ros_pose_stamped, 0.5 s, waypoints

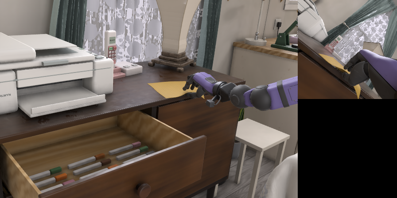R 477 95 744, 74 -6 -67, 67 0 74, 10, tips 16 39 122, 21 63 123, 4 66 123, -13 57 120, -28 59 108. Base. Camera -305 961 1123, 71 -61 -34, -63 -77 7
pose: {position: {x: 0.4768, y: 0.0950, z: 0.7445}, orientation: {x: 0.653, y: 0.637, z: 0.267, w: 0.309}}
gripper: {position: 0.0104}
thumb: {thumb_x: 0.0156, thumb_y: 0.0387, thumb_z: 0.1221}
index: {index_x: 0.0209, index_y: 0.0627, index_z: 0.1227}
middle: {middle_x: 0.0041, middle_y: 0.0656, middle_z: 0.1226}
ring: {ring_x: -0.0127, ring_y: 0.0569, ring_z: 0.1196}
little: {little_x: -0.0280, little_y: 0.0586, little_z: 0.1077}
base: {forward: 0.0000, left: 0.0000, turn_left: 0.000}

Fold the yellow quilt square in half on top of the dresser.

gripper: {position: 0.0058}
thumb: {thumb_x: 0.0154, thumb_y: 0.0384, thumb_z: 0.1216}
index: {index_x: 0.0209, index_y: 0.0600, index_z: 0.1219}
middle: {middle_x: 0.0041, middle_y: 0.0579, middle_z: 0.1226}
ring: {ring_x: -0.0127, ring_y: 0.0567, ring_z: 0.1196}
little: {little_x: -0.0280, little_y: 0.0586, little_z: 0.1080}
